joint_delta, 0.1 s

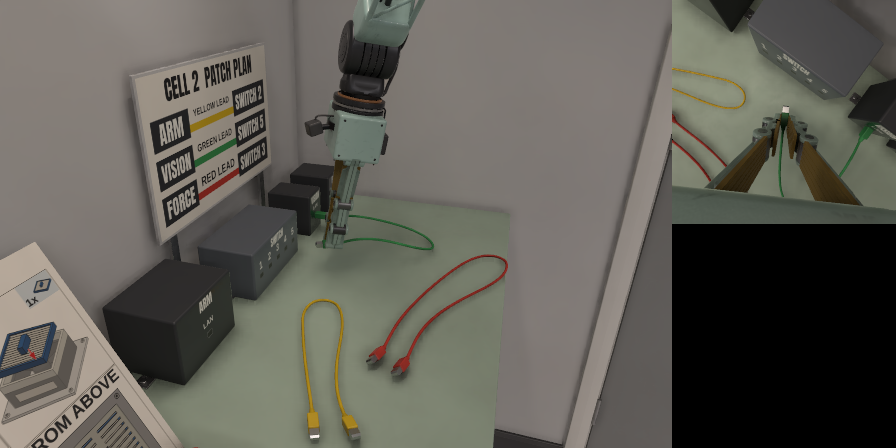R joints 50 50 88 15 41 -88, 645 -640 82, 15 8 -98, 46 -89 0, 13. Torso joints 140. Base. Camera 367 200 525, 28 -86 -43, -95 -31 0

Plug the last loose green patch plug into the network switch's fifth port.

R499500495496489594494 B500500500
